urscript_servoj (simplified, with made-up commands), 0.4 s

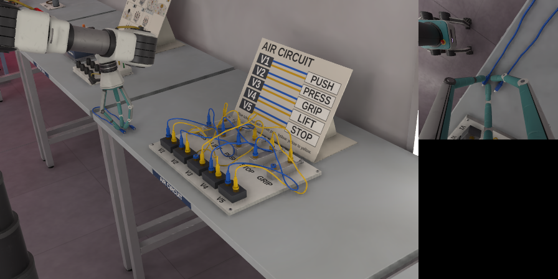R joints 65 30 -85 77 -112 86 -104, 526 -125 17, -7 -12 -99, 88 -47 0, 15, tips 0 -14 199, 12 7 200, -12 7 199. Torso joints 518. Base. Camera -893 -1239 902, 77 42 -48, 44 -90 -7
servoj([1.1309, 0.5209, -1.4800, 1.3373, -1.9519, 1.4942, -1.8147])
rq_move(233)
set_thumb([0.000, -0.014, 0.199])
set_index([0.012, 0.007, 0.200])
set_middle([-0.012, 0.007, 0.199])
set_torso([0.518])
set_base([0.000, 0.000, 0.0000])

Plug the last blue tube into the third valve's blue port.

servoj([1.1126, 0.5146, -1.4872, 1.3139, -1.9634, 1.4669, -1.8245])
rq_move(231)
set_thumb([0.000, -0.015, 0.199])
set_middle([-0.013, 0.007, 0.200])
set_base([0.000, 0.000, 0.0001])
